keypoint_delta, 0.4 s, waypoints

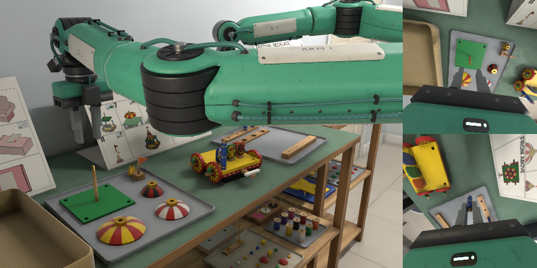R 71 286 1091, -1 100 0, -59 0 81, 13. L -245 266 747, 0 100 -1, 74 0 68, 30. Base. Camera 436, 0 33 94, 100 0 0

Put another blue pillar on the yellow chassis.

R429493358492500509507500488 L500500499 B500500500
